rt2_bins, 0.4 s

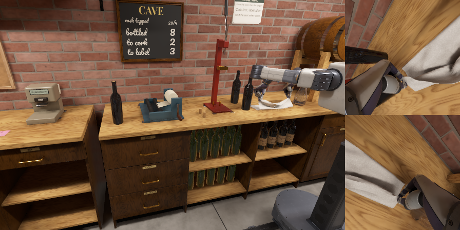R 571 -132 985, -37 -6 -93, 93 1 -37, 0, tips 15 39 125, 16 52 126, 7 45 63, -10 43 56, -22 42 51. L 561 173 984, -38 24 -90, -93 -12 36, 0, tips 13 -40 125, 16 -53 126, 7 -45 62, -10 -43 56, -22 -42 51. Base. Camera -735 1271 1480, 89 -23 -39, -24 -97 1

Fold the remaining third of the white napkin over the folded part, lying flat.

0 158 126 104 123 148 127 255 128 128 128 128 128 128 128 128 128 128 128 128 128 128 128 159 133 104 134 147 134 255 128 128 128 128 128 128 128 128 128 128 128 128 128 128 128 128 128 128
